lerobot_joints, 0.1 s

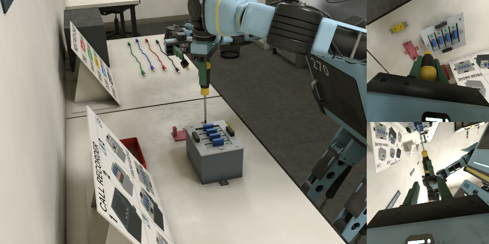R joints 61 60 -32 95 -27 70 -80, 478 -243 276, -1 100 0, -100 -1 0, 44. L joints 133 1 -97 78 -70 87 41, 479 -65 259, 0 -1 -100, 56 83 -1, 29. Torso joints 429. Base. Camera 794 965 702, -20 -85 -48, -97 25 -4
{"right_j1.pos": 60.8, "right_j2.pos": 60.0, "right_j3.pos": -32.2, "right_j4.pos": 95.2, "right_j5.pos": -26.5, "right_j6.pos": 70.2, "right_j7.pos": -79.6, "right_grip.pos": 40, "left_j1.pos": 133.3, "left_j2.pos": 0.8, "left_j3.pos": -97.0, "left_j4.pos": 77.8, "left_j5.pos": -70.0, "left_j6.pos": 87.2, "left_j7.pos": 41.0, "left_grip.pos": 26, "t1.pos": 429.3, "forward.pos": 0.0, "left.pos": 0.0, "turn_left.pos": 0.0}

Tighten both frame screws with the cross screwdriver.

{"right_j1.pos": 61.0, "right_j2.pos": 59.9, "right_j3.pos": -32.2, "right_j4.pos": 95.1, "right_j5.pos": -26.6, "right_j6.pos": 70.3, "right_j7.pos": -79.5, "right_grip.pos": 40, "left_j1.pos": 132.8, "left_j2.pos": 0.8, "left_j3.pos": -97.4, "left_j4.pos": 77.9, "left_j5.pos": -70.3, "left_j6.pos": 86.7, "left_j7.pos": 41.1, "left_grip.pos": 0, "t1.pos": 429.2, "forward.pos": 0.1, "left.pos": 0.0, "turn_left.pos": 0.0}
